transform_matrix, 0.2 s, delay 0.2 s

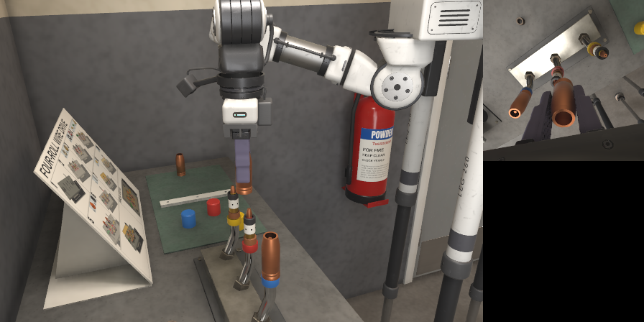R 565 307 247, 0 0 -100, 0 -100 0, 26. Base. Camera 534 868 494, 5 -92 -38, -100 -5 -3
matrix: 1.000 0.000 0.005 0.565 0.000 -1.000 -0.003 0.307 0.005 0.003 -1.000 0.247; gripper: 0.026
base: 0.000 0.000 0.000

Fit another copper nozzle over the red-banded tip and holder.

matrix: 1.000 0.001 0.004 0.557 0.001 -1.000 0.002 0.322 0.004 -0.002 -1.000 0.227; gripper: 0.019
